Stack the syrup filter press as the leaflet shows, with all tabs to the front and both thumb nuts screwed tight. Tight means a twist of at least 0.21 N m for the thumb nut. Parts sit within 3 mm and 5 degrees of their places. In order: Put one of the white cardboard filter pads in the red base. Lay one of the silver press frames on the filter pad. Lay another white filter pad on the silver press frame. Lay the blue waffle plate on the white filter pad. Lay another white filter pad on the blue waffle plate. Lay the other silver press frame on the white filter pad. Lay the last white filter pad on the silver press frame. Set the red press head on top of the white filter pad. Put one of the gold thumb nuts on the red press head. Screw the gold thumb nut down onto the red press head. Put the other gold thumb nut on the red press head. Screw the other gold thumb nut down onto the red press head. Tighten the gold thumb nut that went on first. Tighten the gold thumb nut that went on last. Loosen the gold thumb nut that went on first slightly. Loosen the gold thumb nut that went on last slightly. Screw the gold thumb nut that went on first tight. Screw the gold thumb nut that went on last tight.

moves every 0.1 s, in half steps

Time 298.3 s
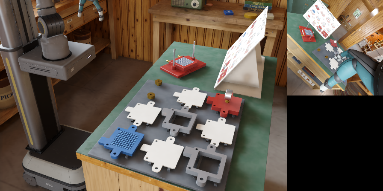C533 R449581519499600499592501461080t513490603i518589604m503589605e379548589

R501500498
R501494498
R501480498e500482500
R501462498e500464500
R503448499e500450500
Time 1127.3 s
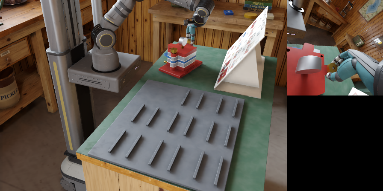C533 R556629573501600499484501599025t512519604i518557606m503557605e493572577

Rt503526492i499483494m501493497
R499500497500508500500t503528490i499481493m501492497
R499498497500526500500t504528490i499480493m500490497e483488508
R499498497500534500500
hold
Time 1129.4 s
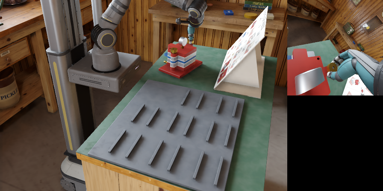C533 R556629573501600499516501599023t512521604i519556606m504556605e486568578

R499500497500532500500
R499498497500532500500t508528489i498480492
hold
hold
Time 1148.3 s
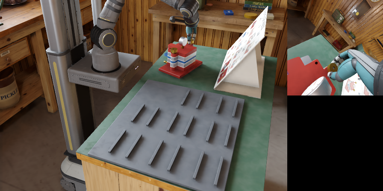C533 R556629573500600499544501590023t511521604i519556605m504557604e478563577

Rt507526490
hold
hold
R503498497500504500500t509526490m499491497
R503498499500518500500
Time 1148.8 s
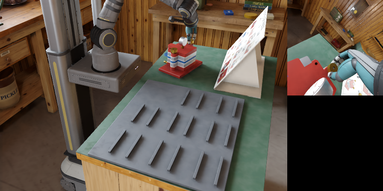C533 R556629573501600499549501587023t510521604i519556605m504558605e477563577

R503498499500530500500
R503498499500528500500
hold
Rt511527490
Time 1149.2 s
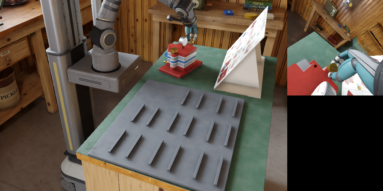C533 R556629573501600499559501580022t509521604i520556605m503557605e473561576

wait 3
Rt506514497i498492498m501496499
Rt499500500i500499500m500499500
Rt500499500i500501500m500501500
Rt501499500i500502500m500502500
R502500496t501499500i500503500m500503500
Rt501498500i500502500m500503500
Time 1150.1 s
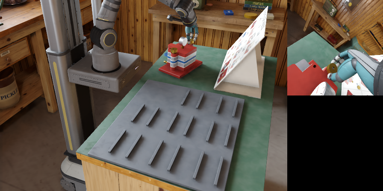C533 R556629573501600499560501580028t509518604i520559605m503559605e473561576

Rt502491500i499509500m500508500
Rt503492500i498509500
Ri498507500
Rt502498500m501502500
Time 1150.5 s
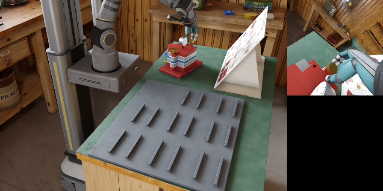C533 R556629573501600499560501580043t512511604i519567605m503567605e473561576

Rt501500500
hold
hold
hold
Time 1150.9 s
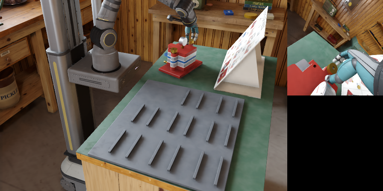C533 R556629573501600499560501580044t512511604i518568605m503567605e473561576

hold
hold
hold
hold
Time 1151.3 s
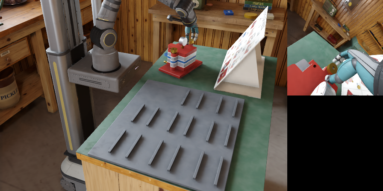C533 R556629573501600499560501580044t512511604i518568605m503567605e473561576

hold
hold
hold
hold
